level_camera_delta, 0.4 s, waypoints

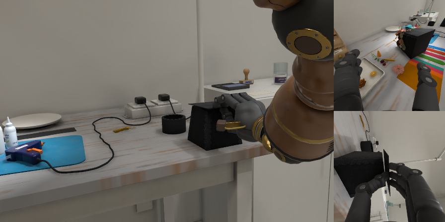R 136 179 807, -39 -12 91, 5 -99 -11, 0, tips 0 -9 144, 23 6 146, 0 5 146, -23 4 146. L -845 158 570, 43 28 86, 87 14 -48, 126, tips 0 76 145, 23 -74 147, 0 -74 147, -23 -74 147. Camera 1038, -1 22 98, 100 5 0

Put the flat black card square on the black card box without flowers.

R500511499502499501501t500519490i500491496m500489495r500490496 L500500500
